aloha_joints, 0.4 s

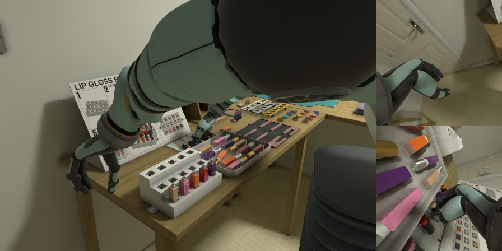R joints 50 58 -58 82 99 -38 -49, 574 -257 19, 36 -11 -93, 30 95 0, 19, tips 13 23 104, 17 55 105, 4 54 105. L joints 94 83 -99 111 74 -63 97, 538 332 183, 0 0 -100, -97 -26 0, 30, tips 13 -18 105, 18 -60 105, 3 -61 105. Torso joints 249. Base. Camera 224 652 466, 37 -85 -37, -92 -40 0
[1.647, 1.441, -1.733, 1.929, 1.300, -1.101, 1.686, 0.37, 0.013, -0.018, 0.105, 0.018, -0.060, 0.105, 0.003, -0.061, 0.105, 0.868, 1.018, -1.018, 1.425, 1.729, -0.663, -0.864, 0.23, 0.013, 0.023, 0.104, 0.017, 0.055, 0.105, 0.004, 0.054, 0.105, 0.249, 0.000, 0.000, 0.000]

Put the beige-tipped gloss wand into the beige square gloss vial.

[1.647, 1.441, -1.733, 1.929, 1.300, -1.102, 1.687, 0.37, 0.013, -0.018, 0.105, 0.018, -0.060, 0.105, 0.003, -0.061, 0.106, 0.870, 1.018, -1.020, 1.423, 1.727, -0.664, -0.861, 0.01, 0.013, 0.025, 0.104, 0.017, 0.049, 0.105, 0.004, 0.051, 0.105, 0.248, 0.000, 0.000, 0.000]
